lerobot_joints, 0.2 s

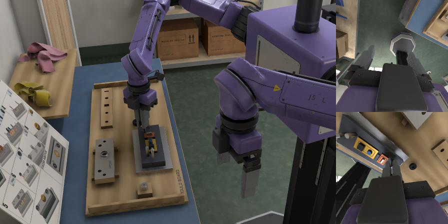R joints 120 48 50 114 -55 -80 42, 459 -205 85, 0 0 -100, 60 -80 0, 8. L joints 154 66 46 120 -24 -116 84, 401 286 269, 0 0 -100, 0 -100 0, 94. Torso joints 730. Base. Camera 707 806 837, -26 -78 -57, -94 35 -5
{"right_j1.pos": 120.1, "right_j2.pos": 48.1, "right_j3.pos": 50.1, "right_j4.pos": 113.5, "right_j5.pos": -54.6, "right_j6.pos": -80.2, "right_j7.pos": 41.8, "right_grip.pos": 9, "left_j1.pos": 154.1, "left_j2.pos": 66.4, "left_j3.pos": 46.2, "left_j4.pos": 119.8, "left_j5.pos": -24.2, "left_j6.pos": -115.7, "left_j7.pos": 83.6, "left_grip.pos": 100, "t1.pos": 730.2, "forward.pos": 0.0, "left.pos": 0.0, "turn_left.pos": 0.0}

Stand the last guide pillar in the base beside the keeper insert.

{"right_j1.pos": 119.9, "right_j2.pos": 48.1, "right_j3.pos": 50.1, "right_j4.pos": 113.6, "right_j5.pos": -55.0, "right_j6.pos": -79.9, "right_j7.pos": 41.8, "right_grip.pos": 0, "left_j1.pos": 154.1, "left_j2.pos": 66.4, "left_j3.pos": 46.2, "left_j4.pos": 119.8, "left_j5.pos": -24.2, "left_j6.pos": -115.7, "left_j7.pos": 83.6, "left_grip.pos": 100, "t1.pos": 730.2, "forward.pos": 0.2, "left.pos": 0.0, "turn_left.pos": 0.0}
